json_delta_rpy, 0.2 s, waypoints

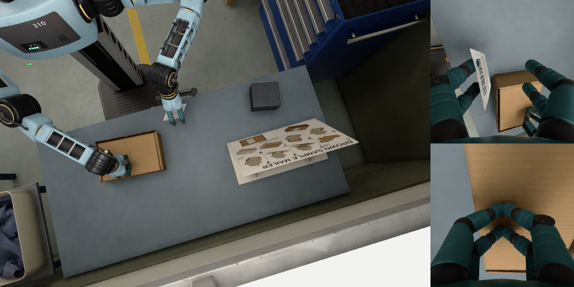R 554 62 99, 4 -1 -100, -100 7 -4, 0, tips 18 -3 130, 19 6 130, -19 5 130, -19 -4 130. L 424 335 199, 28 -2 -96, 96 -7 28, 59, tips 18 38 131, 19 -38 131, -19 -38 131, -19 38 131. Base. Camera 685 408 1110, -12 4 -99, 28 96 0

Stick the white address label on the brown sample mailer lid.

{"right": {"position": {"x": -0.5, "y": -0.6, "z": -1.6}, "rotation": {"roll": 0.4, "pitch": -0.7, "yaw": -0.1}, "thumb": {"thumb_x": 0.1, "thumb_y": 24.1, "thumb_z": -16.2}, "index": {"index_x": 0.0, "index_y": -36.0, "index_z": -27.3}, "middle": {"middle_x": 0.0, "middle_y": -34.1, "middle_z": -26.5}, "ring": {"ring_x": 0.0, "ring_y": 34.1, "ring_z": -27.4}}, "left": {"position": {"x": 0.8, "y": -0.3, "z": 0.6}, "thumb": {"thumb_x": 0.0, "thumb_y": 0.2, "thumb_z": 0.0}, "index": {"index_x": 0.0, "index_y": 0.1, "index_z": -0.1}, "middle": {"middle_x": 0.0, "middle_y": -0.4, "middle_z": 0.0}, "ring": {"ring_x": 0.0, "ring_y": 0.4, "ring_z": 0.0}}}
